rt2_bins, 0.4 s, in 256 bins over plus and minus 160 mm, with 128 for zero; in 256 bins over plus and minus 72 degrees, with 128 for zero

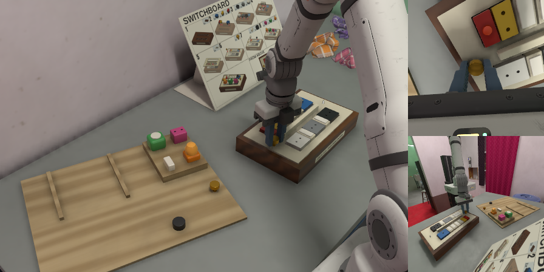R 508 -250 76, 1 0 -100, -23 -97 0, 23. Base. Camera -36 465 788, 59 -51 -62, -66 -75 -1

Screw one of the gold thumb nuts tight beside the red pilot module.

0 128 128 128 128 128 194 166 128 128 128
